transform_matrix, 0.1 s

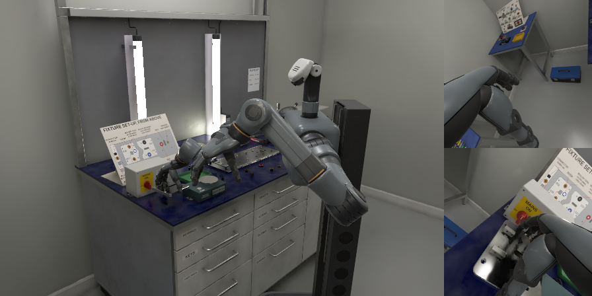R 624 -31 74, 3 3 -100, 78 -63 0, 96, tips 18 -21 117, 30 113 119, 6 113 122, -19 113 117. L 406 452 326, 0 0 -100, -100 0 0, 96, tips 17 13 122, 29 -106 123, 6 -107 125, -18 -107 121. Base. Camera 380 1399 733, 1 -95 -32, -100 -1 0
right matrix: 0.626 0.780 0.028 0.624 0.779 -0.626 0.028 -0.031 0.039 0.005 -0.999 0.074; gripper: 0.096; thumb: 0.018 -0.021 0.117; index: 0.030 0.113 0.119; middle: 0.006 0.113 0.122; ring: -0.019 0.113 0.117
left matrix: 0.000 -1.000 -0.001 0.406 -1.000 0.000 -0.001 0.452 0.001 0.001 -1.000 0.326; gripper: 0.096; thumb: 0.017 0.013 0.122; index: 0.029 -0.106 0.123; middle: 0.006 -0.107 0.125; ring: -0.018 -0.107 0.121
base: 0.000 0.000 0.000

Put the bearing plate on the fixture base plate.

right matrix: 0.503 0.864 0.023 0.606 0.864 -0.503 0.031 -0.060 0.039 0.005 -0.999 0.103; thumb: 0.017 0.003 0.123; index: 0.029 0.099 0.124; middle: 0.006 0.100 0.125; ring: -0.019 0.110 0.119
left matrix: 0.000 -1.000 0.000 0.405 -1.000 0.000 0.000 0.451 0.000 0.000 -1.000 0.326
